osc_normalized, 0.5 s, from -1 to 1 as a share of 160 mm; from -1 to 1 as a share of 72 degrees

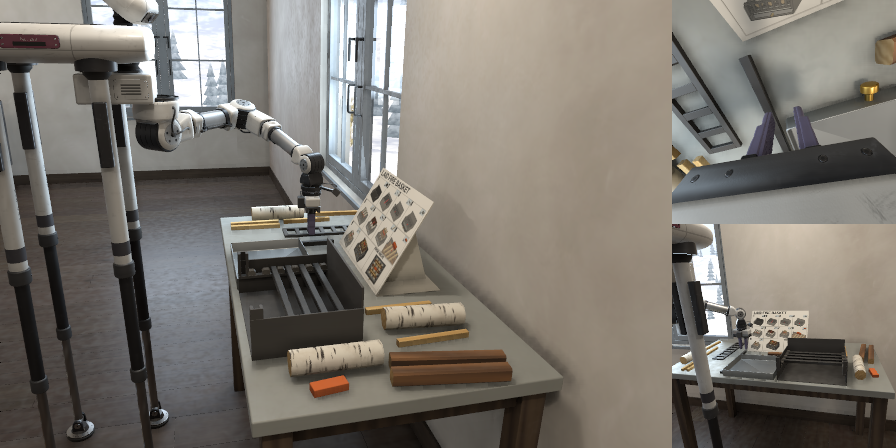R 701 -37 831, -1 0 -100, -10 -99 0, 28. Base. Camera 348 -1700 1424, 24 92 -32, 97 -25 2

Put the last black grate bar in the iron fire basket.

[0.053, 0.141, -0.168, 0.005, -0.004, 0.056, 0.50, 0.000, 0.000, 0.000]
